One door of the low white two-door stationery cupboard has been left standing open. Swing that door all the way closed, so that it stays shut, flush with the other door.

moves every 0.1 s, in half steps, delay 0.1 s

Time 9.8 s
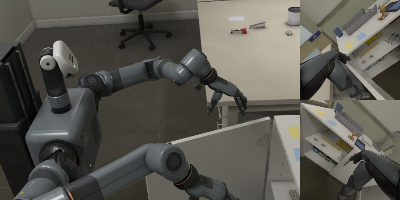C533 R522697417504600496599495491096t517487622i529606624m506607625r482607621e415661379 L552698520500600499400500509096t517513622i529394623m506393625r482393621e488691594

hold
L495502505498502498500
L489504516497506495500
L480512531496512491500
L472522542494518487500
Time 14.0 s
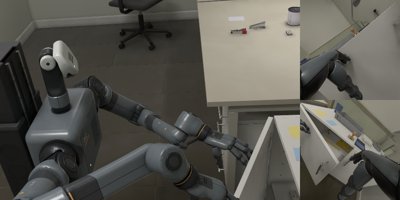C533 R522697417504600496599495491096t517487622i529606624m506607625r482607621e415661379 L559739493543586474425550543096t517513622i529395624m506393625r482393621e468742582

L530500483500494498500
L527500487e518492481
L525500488500496500500
L524498490500496500500
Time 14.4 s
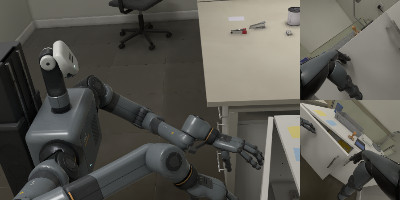C533 R522697417504600496599495491096t517487622i529606624m506607625r482607621e415661379 L564739491544586476424550541096t517513622i529395624m506393625r482393621e472740577

L522500492500496500500
L520500493500496500500
L515500495
L513500494500498500500
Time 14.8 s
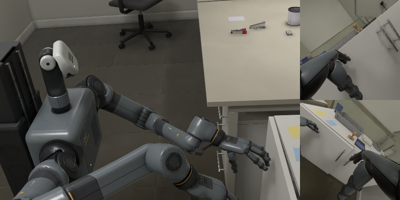C533 R522697417504600496599495491096t517487622i529606624m506607625r482607621e415661379 L569739489545587477423550539096t517513622i529395624m506393625r482393621e474739574

L513500496
L513498496498496498500
L511500498
L507500497500498500500
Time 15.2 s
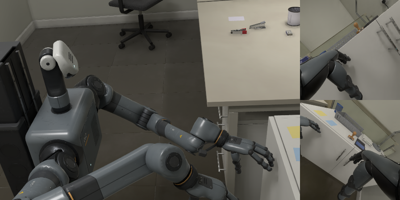C533 R522697417504600496599495491096t517487622i529606624m506607625r482607621e415661379 L572739488546586478422551537096t517513622i529395624m506393625r482393621e475739571

hold
L500500500
hold
L495498503
L472496511
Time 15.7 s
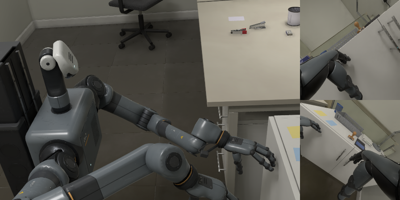C533 R522697417504600496599495491096t517487622i529606624m506607625r482607621e415661379 L572739488546586478422550537096t517513622i529395624m506393625r482393621e475739571

L443494520
L422492528
L411490532e454520549
L409490532e454516550
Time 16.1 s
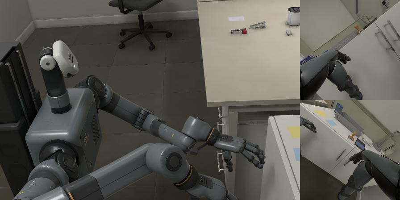C533 R522697417504600496599495491096t517487622i529606624m506607625r482607621e415661379 L559737493546586478422551537096t517513622i529395624m506393625r482393621e467744579

L415490531
L430492526
L450494517
L474498509
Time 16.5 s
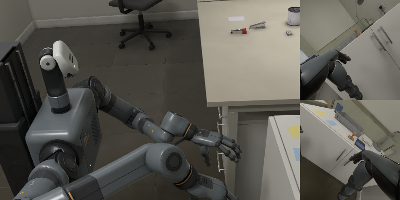C533 R522697417504600496599495491096t517487622i529606624m506607625r482607621e415661379 L542735498546586478422551537096t517513622i529395624m506393625r482393621e458746586

hold
hold
hold
hold
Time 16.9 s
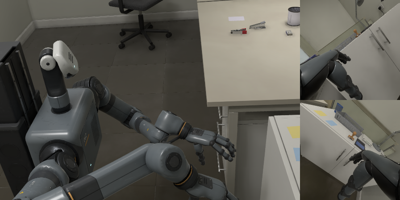C533 R522697417504600496599495491096t517487622i529606624m506607625r482607621e415661379 L540735499546586478422551537096t517513622i529395624m506393625r482393621e458747587

hold
hold
hold
hold
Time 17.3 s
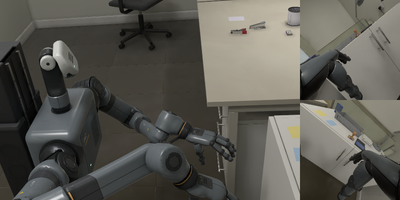C533 R522697417504600496599495491096t517487622i529606624m506607625r482607621e415661379 L540735499546586478422550537096t517513622i529395624m506393625r482393621e458747587

hold
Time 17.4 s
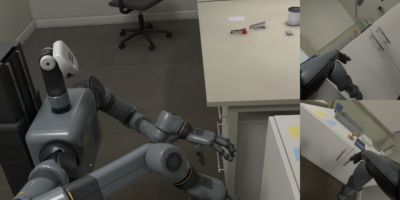C533 R522697417504600496599495491096t517487622i529606624m506607625r482607621e415661379 L540735499546586478422550537096t517513622i529395624m506393625r482393621e458747587

hold
hold
hold
hold
hold
hold
hold
hold
hold
hold
hold
L500498500
done
